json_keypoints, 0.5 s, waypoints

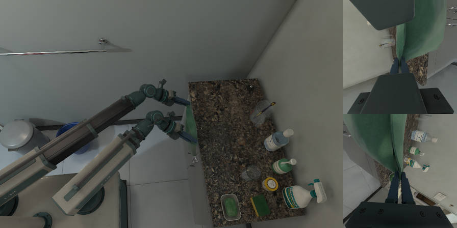R 248 -665 1074, -36 -78 -51, 0 -55 84, 6. L 461 -663 1074, -7 -86 -51, 0 51 -86, 6. Camera -75 -442 2075, 43 -12 -90, -12 -99 7
{"right": {"points": [291.9, -572.1, 1135.5, 248.4, -658.3, 1063.0, 248.3, -672.7, 1084.9]}, "left": {"points": [469.9, -560.5, 1135.4, 461.1, -656.4, 1062.6, 461.1, -669.9, 1085.1]}}

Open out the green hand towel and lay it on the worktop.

{"right": {"points": [239.4, -648.1, 1134.6, 213.3, -739.4, 1060.2, 213.2, -752.9, 1081.0]}, "left": {"points": [422.9, -642.4, 1134.5, 427.1, -737.8, 1060.8, 427.2, -750.8, 1081.7]}}
